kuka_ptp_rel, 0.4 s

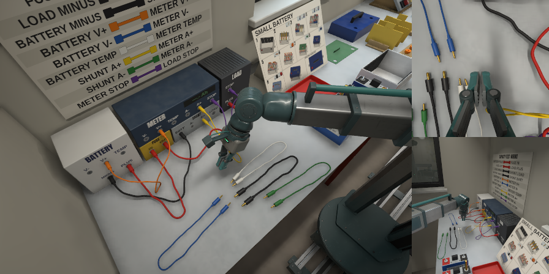R joints 50 89 98 98 17 -74 -46, 561 -505 89, 38 -3 -92, -10 -99 -1, 2. Torso joints 680. Base. Camera 789 -233 700, -33 -51 -80, -79 61 -6

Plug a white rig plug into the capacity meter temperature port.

PTP_REL {A1 1.59, A2 -1.62, A3 -9.0, A4 -9.0, A5 2.37, A6 -2.29, A7 -11.93}
GRIP(6.1)
